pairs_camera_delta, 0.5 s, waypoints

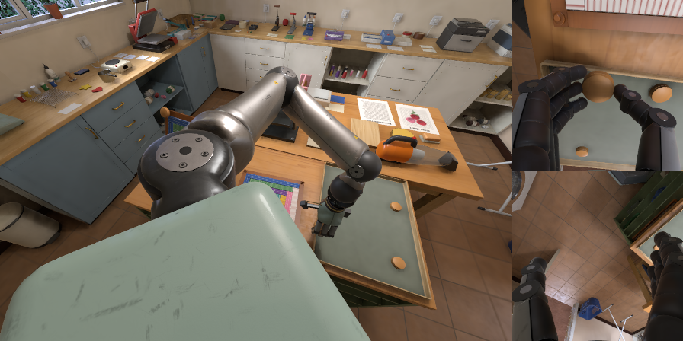R 462 370 71, 0 62 79, -44 -71 55, 126, tips 0 -75 145, 23 74 147, 0 74 147, -23 74 147. L 235 196 650, 0 64 77, 27 -74 61, 37, tips 0 28 145, 23 -21 146, 0 -26 148, -23 -20 146. Base. Head 64 52. Camera 727, 0 -62 -79

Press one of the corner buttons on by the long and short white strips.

R: position x=+0 y=+0 z=+0 rotation rx=+0.0 ry=+0.1 rz=-0.1 | L: position x=-73 y=+35 z=-31 rotation rx=-0.3 ry=-1.3 rz=-0.9 grip=-15 thumb thumb_x=+0 thumb_y=-6 thumb_z=-2 index index_x=+0 index_y=+1 index_z=+0 middle middle_x=+0 middle_y=+7 middle_z=-2 ring ring_x=+0 ring_y=+1 ring_z=+0 | base forward=+0 left=+0 turn_left=+0.0 | head pan=-0.1 tilt=+0.0
